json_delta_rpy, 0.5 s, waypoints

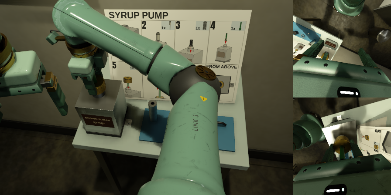R 528 -122 192, 0 0 -100, 97 -26 0, 48. L 347 -39 337, 0 0 -100, 0 100 0, 110. Camera 74 -244 696, 61 -2 -79, -10 -99 -6

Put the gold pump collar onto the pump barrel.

{"right": {"position": {"x": 0.0, "y": 0.0, "z": -4.0}, "rotation": {"roll": 0.1, "pitch": -0.2, "yaw": -0.3}, "grip": 0.38}, "left": {"position": {"x": 0.0, "y": -0.5, "z": -0.3}}}
